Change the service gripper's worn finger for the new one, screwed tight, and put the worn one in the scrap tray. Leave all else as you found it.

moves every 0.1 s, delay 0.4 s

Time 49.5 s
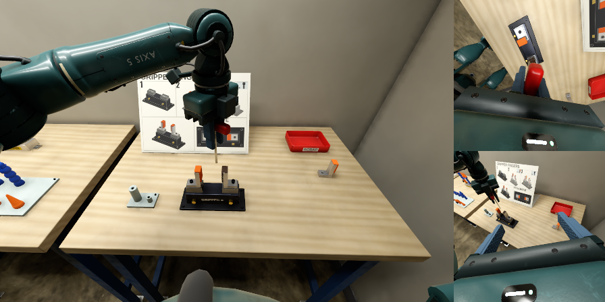C539 R576525301454545577583490556110e630555217 L492563337500600501565499576017e430525302 E492539

L447509499499524500500
L448511500499523500500
L450511500499522500500
L453511500500521500500
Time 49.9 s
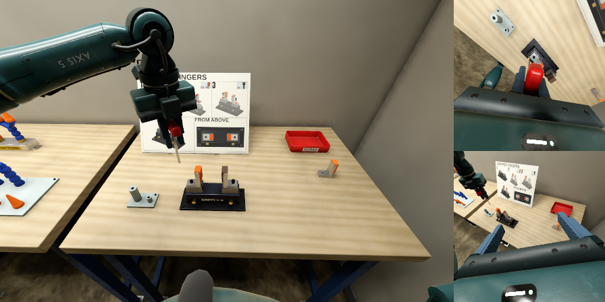C539 R576525301454545577583490556110e630555217 L469563337500600502587499549017e410526296 E492539

L460515500500518500500
L470520499499514500500
L482524499500508500500
L492525500500503500500
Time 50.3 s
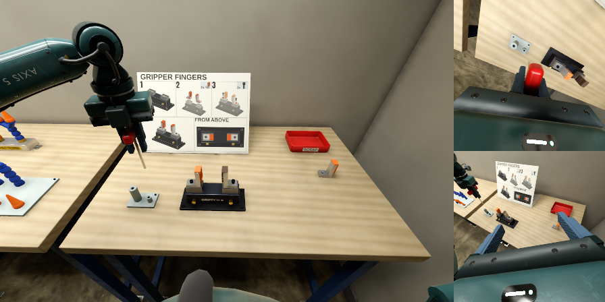C539 R576525301454545577583490556110e630555217 L447568337500600500598500517017e395531287 E492539

L497523500500501501500
L500519500
L501510500
hold
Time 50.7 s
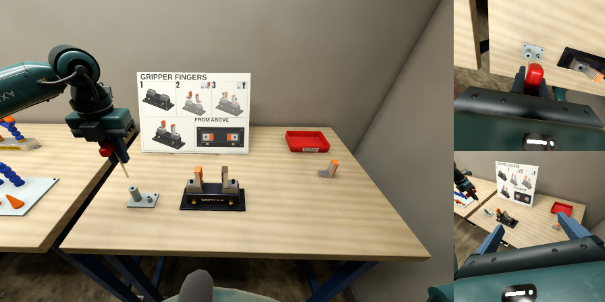C539 R576525301454545577583490556110e630555217 L436577337500600500600500500017e388536281 E492539

hold
hold
L500500500
L500502500
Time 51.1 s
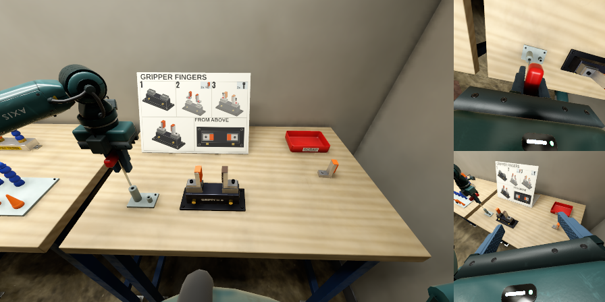C539 R576525301454545577583490556110e630555217 L435583337500600500600500500017e387539280 E492539

L500505500
L500508500
L500509500
L500513500
L500519500
L499523500
L500523500
